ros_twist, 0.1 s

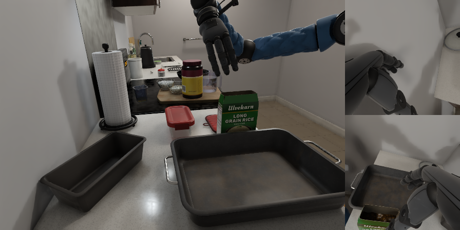R 367 -505 260, -17 29 -94, 88 48 -1, 92, tips 17 -8 123, 29 101 125, 6 101 125, -17 101 121. L 576 -1 465, 0 0 -100, -100 0 0, 96, tips 17 13 122, 29 -106 123, 6 -107 125, -18 -107 121. Camera 905 -264 351, -70 -60 -39, -63 77 -5

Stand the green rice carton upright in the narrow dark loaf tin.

right_twist: {linear: {x: 0.026, y: -0.017, z: -0.054}, angular: {x: 0.21, y: 0.16, z: 0.31}}
right_gripper: {position: 0.092}
right_thumb: {thumb_x: 0.000, thumb_y: 0.000, thumb_z: 0.000}
right_index: {index_x: 0.000, index_y: 0.000, index_z: 0.000}
right_middle: {middle_x: 0.000, middle_y: 0.000, middle_z: 0.000}
right_ring: {ring_x: 0.000, ring_y: 0.000, ring_z: 0.000}
left_twist: {linear: {x: 0.004, y: -0.003, z: -0.001}, angular: {x: 0.00, y: 0.00, z: 0.00}}
left_gripper: {position: 0.096}
left_thumb: {thumb_x: 0.000, thumb_y: 0.000, thumb_z: 0.000}
left_index: {index_x: 0.000, index_y: 0.000, index_z: 0.000}
left_middle: {middle_x: 0.000, middle_y: 0.000, middle_z: 0.000}
left_ring: {ring_x: 0.000, ring_y: 0.000, ring_z: 0.000}
